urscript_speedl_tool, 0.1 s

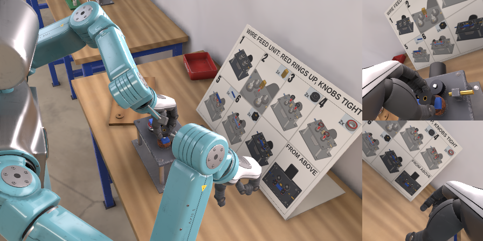R 124 582 442, 0 100 0, 90 0 43, 33, tips 15 14 125, 15 79 126, 6 44 74. L -35 619 681, 0 100 1, -51 1 -86, 22, tips 14 -28 124, 24 -65 125, 7 -65 126. Base. Camera 773, 1 65 76, 100 -2 0

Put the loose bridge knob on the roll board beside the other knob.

speedl(in_tool([0.000, 0.000, 0.000, 0.00, 0.00, 0.00]), a=5) # right
rq_move(169) # right
set_thumb([0.000, 0.000, 0.000]) # right
set_index([0.000, 0.000, 0.000]) # right
set_middle([0.000, 0.000, 0.000]) # right
speedl(in_tool([-0.002, -0.002, -0.006, 0.00, 0.00, 0.00]), a=5) # left
rq_move(236) # left
set_thumb([0.000, 0.000, 0.000]) # left
set_index([0.000, 0.000, 0.000]) # left
set_middle([0.000, 0.000, 0.000]) # left
set_base([0.000, 0.000, 0.00])
